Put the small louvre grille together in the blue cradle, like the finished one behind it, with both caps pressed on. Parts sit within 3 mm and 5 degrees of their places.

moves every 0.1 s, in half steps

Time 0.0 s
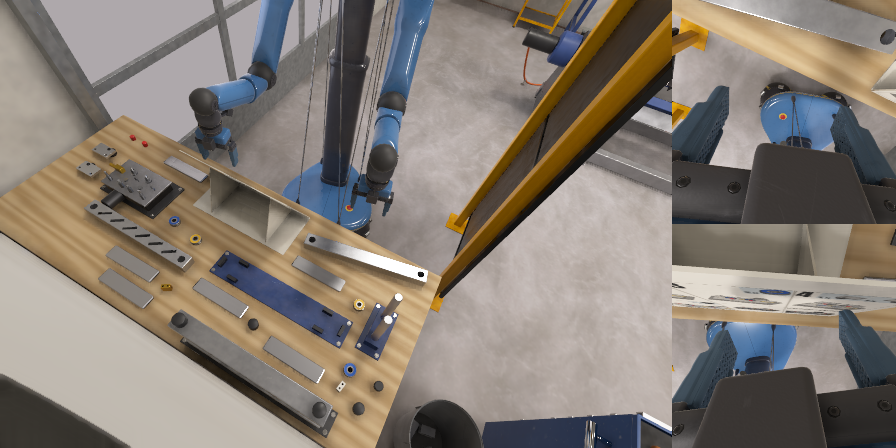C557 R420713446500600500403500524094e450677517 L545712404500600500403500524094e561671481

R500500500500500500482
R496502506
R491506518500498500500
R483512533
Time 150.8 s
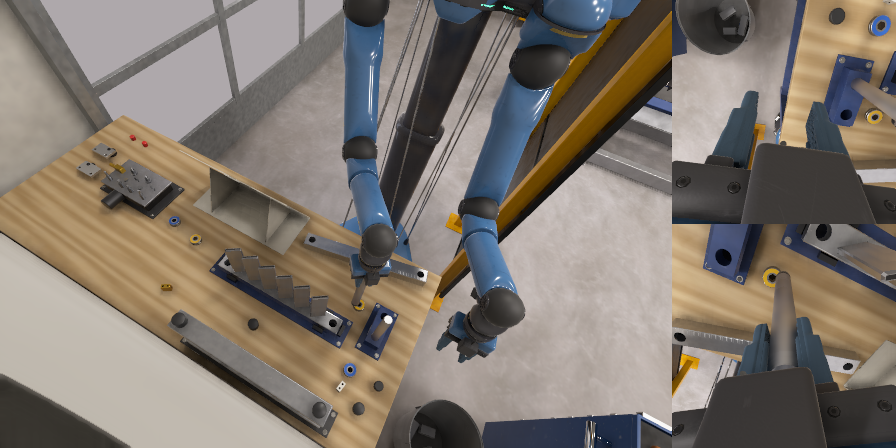C557 R536710340501600501401501489024e531664418 L589704293491598485413500549046e611670377

R417502531
R419500531498500500500
R419500531
R419500533
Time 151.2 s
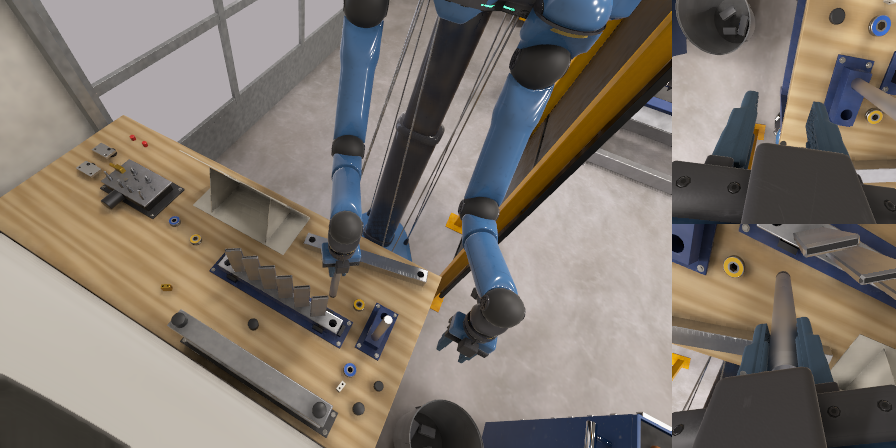C557 R517711347501600499401501489024e524669425 L589704293491598485413500549046e611670377

R421500535
R421500535
R419500535 L498500502500498500500
R419498535 L490500506502494498500
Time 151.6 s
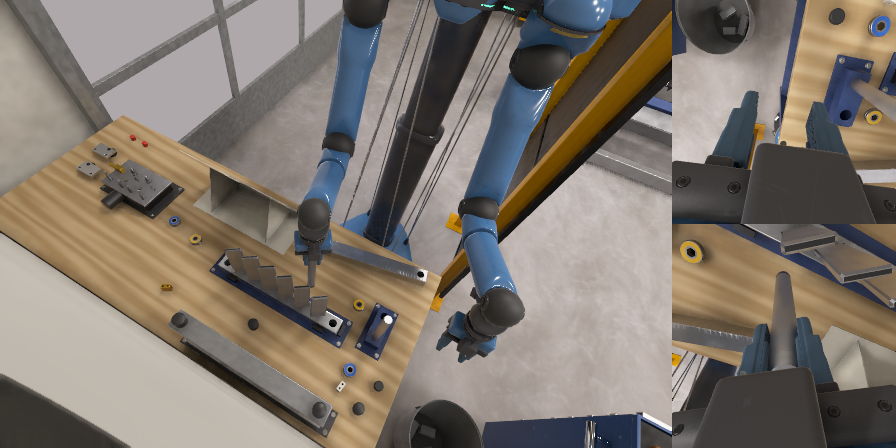C557 R500711355501600500401501489024e517672431 L588704294492599485412500547046e611670377

R419500535 L480500513502490498500
R421500535 L467500519504484500500
R421500535 L453502528506478500500
R419498535 L443502532508472498500
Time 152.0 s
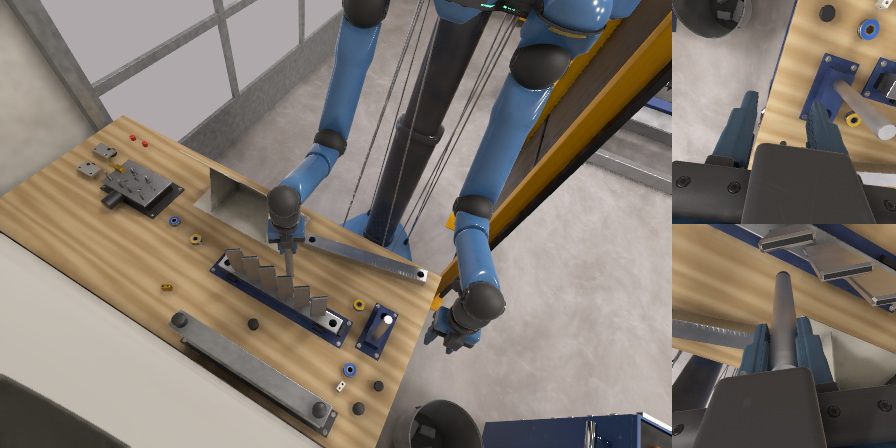C557 R482711363501600500401501489024e511673435 L580704299495599488406499534046e607670378

R419498537 L439502536510470498500
R419498537 L437500536510470500500
R419498535 L437500536508468500500
R421498535 L437502536508468500500
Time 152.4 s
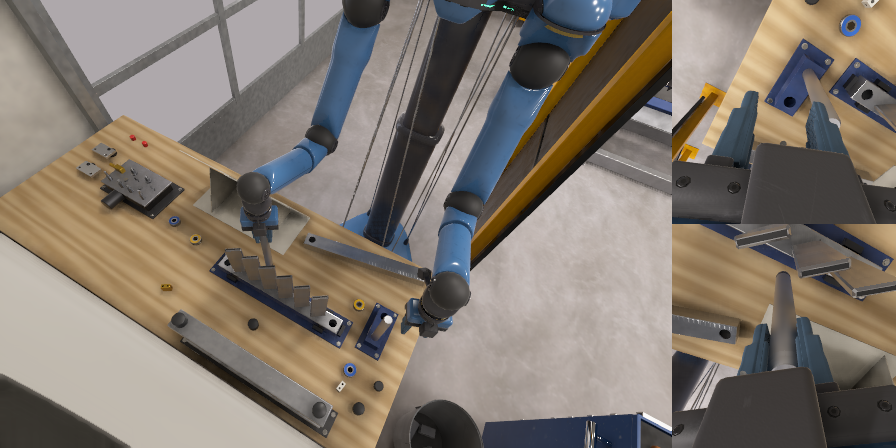C557 R464710371501600500401501489024e504673438 L566705307498600494401499510046e601669380

R421500535 L439502536510470498500
R419498533 L445506532508474498500
R419498529 L455510526506478500500
R419500517 L471510517504486502500
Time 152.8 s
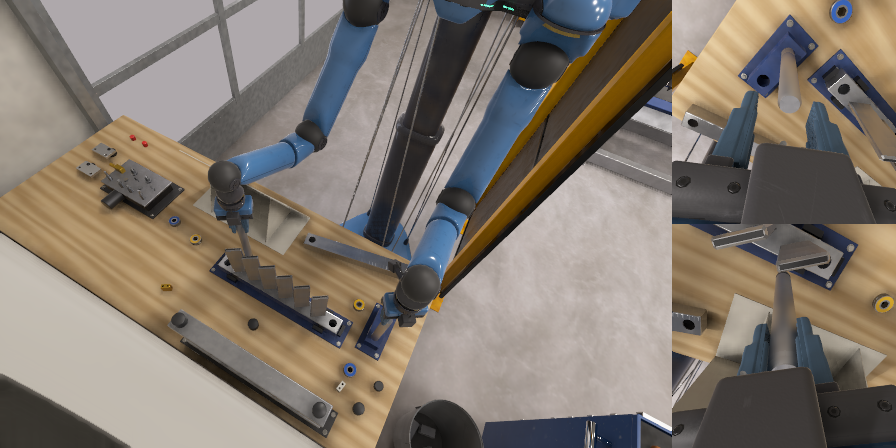C557 R446711378501600500401501489024e496671439 L555707313500600499400500491046e595668380

R422500501 L484510509502492500500
R434500486 L494506504502496500500
R447500476
R467500475500500502500
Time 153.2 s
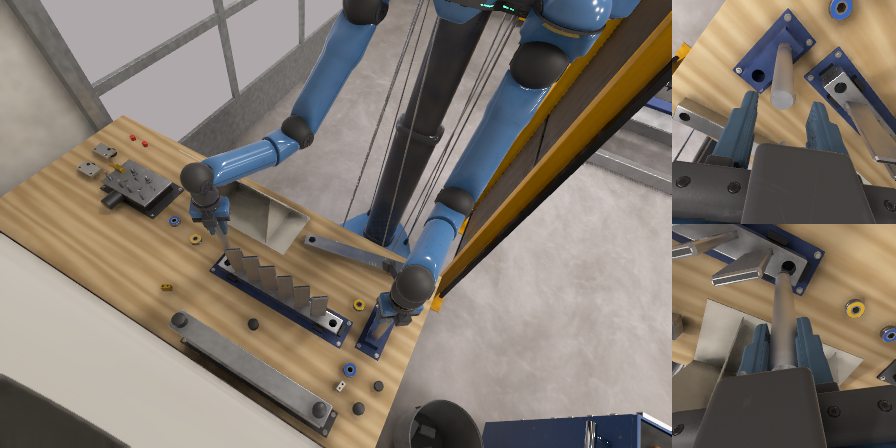C557 R432711375501600500401501489024e487664434 L554708314500600500401500489046e594668381

R483498479
R494498488
hold
hold
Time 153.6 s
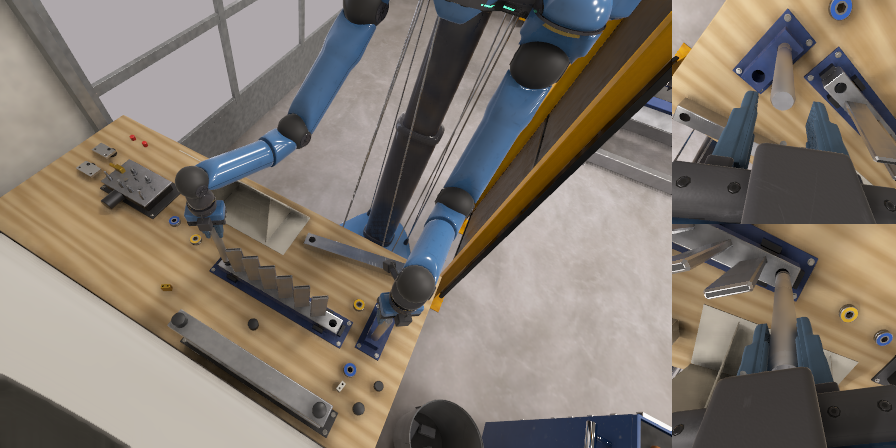C557 R430711373500600500401500489024e485661431 L554708314500600500401500489046e594668381

hold
hold
R502504498
R502508496 L500500500
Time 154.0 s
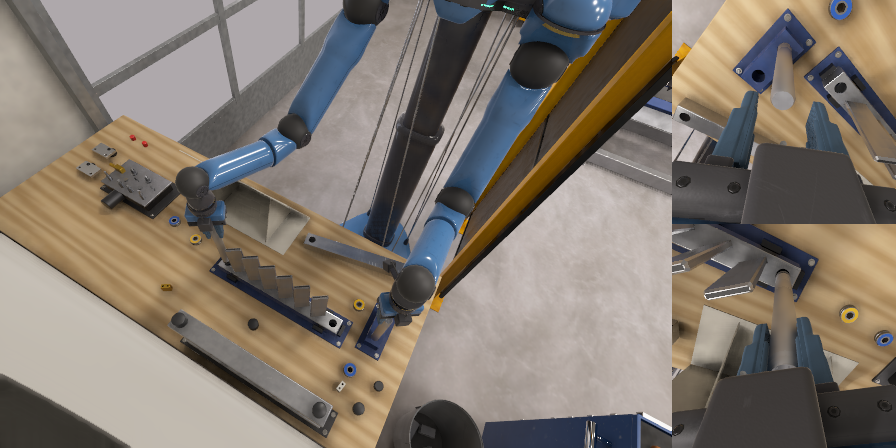C557 R430712373500600500401500489024e485661431 L554708314500600500401500489046e594668381

R502512498
R502514500
R502516502
R500516500
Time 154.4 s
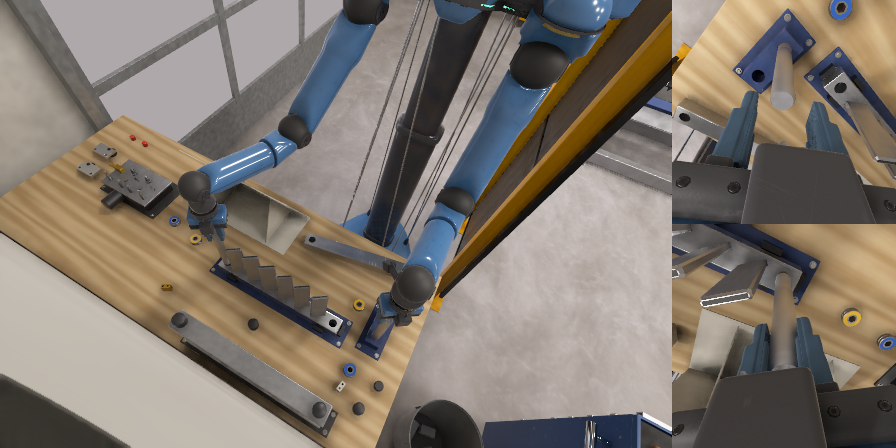C557 R431716373500600500401500489024e485661431 L554708314500600500401500489046e594668381

R500514500
R500512500
R500508500
hold
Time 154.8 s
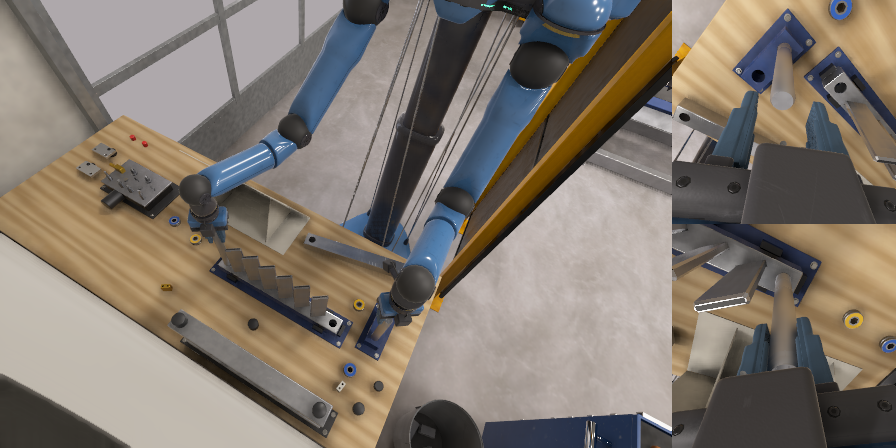C557 R431718373500600500401500489024e485661431 L554708314500600500401500489046e594668381

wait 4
R500496500
hold
hold
hold
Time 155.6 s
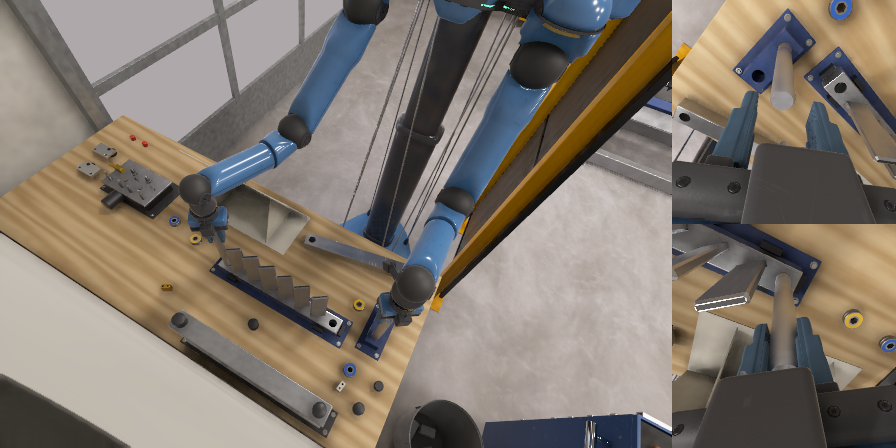C557 R431718373500600500401501489024e485661431 L554708314500600500401500489046e594668381

R500506500 L500510500
R500512500 L502522500500502502500
R500516500 L502532502
R502518500 L502538502500500500500
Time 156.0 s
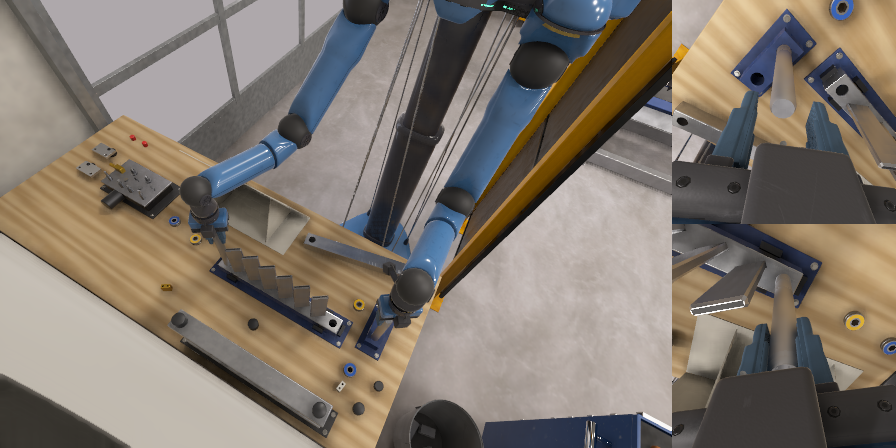C557 R431720373501600500401501489024e485661431 L554712314499600500401499490046e595668381

R502518500 L500542502
R500518500 L500540500
R500514500 L500534500
R500510500 L500528500
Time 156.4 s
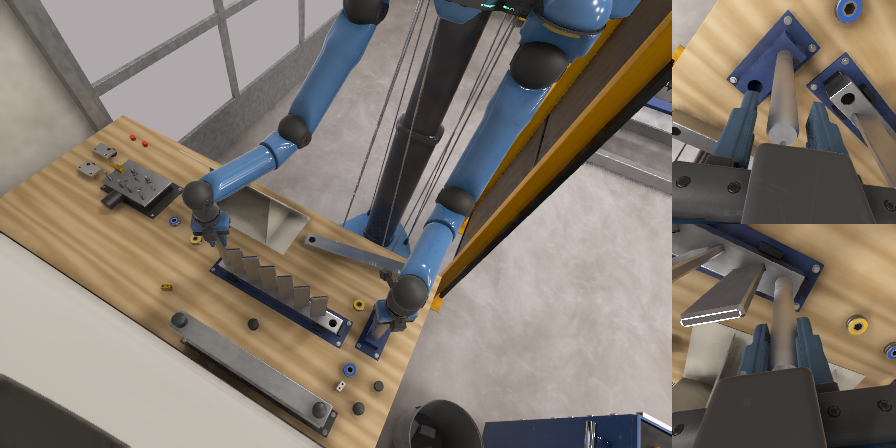C557 R431724373500600500401500489024e485661431 L554721314500600500401500490046e595669382

R500508500 L500520500
R500508500 L500512500
L500506500
R500508500
